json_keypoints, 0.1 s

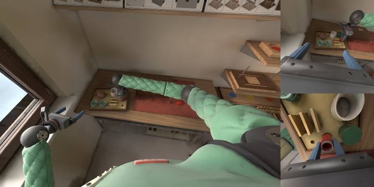R 731 9 79, 0 0 -100, 97 -24 0, 39. L 532 297 286, 78 -37 -50, -43 -90 0, 110. Base. Head -13 52. Camera 133 -15 870, 59 -14 -79, -22 -97 0
{"right": {"points": [730.8, 9.1, 199.2, 702.5, 15.6, 79.1, 759.8, 1.5, 79.3]}, "left": {"points": [438.4, 341.8, 346.5, 503.6, 238.2, 286.1, 559.9, 355.4, 285.9]}, "base": [0.0, 0.0, 0.000], "head": [-0.226, 0.909]}

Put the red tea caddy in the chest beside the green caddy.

{"right": {"points": [730.6, 9.2, 196.9, 704.9, 15.1, 76.8, 757.0, 2.2, 77.0]}, "left": {"points": [438.4, 341.5, 346.5, 503.6, 238.0, 286.1, 559.9, 355.1, 286.1]}, "base": [0.0, 0.1, 0.000], "head": [-0.224, 0.908]}
